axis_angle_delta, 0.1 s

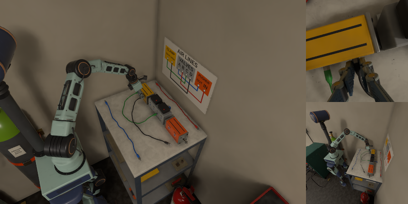R 607 328 926, 31 0 -95, 1 -100 0, 14. Base. Camera 132 -599 1947, 37 59 -72, 86 -51 2

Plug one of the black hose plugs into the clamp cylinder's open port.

position: 0.0 0.0 0.0; gripper: 3.2
base: 0.0 0.0 0.0
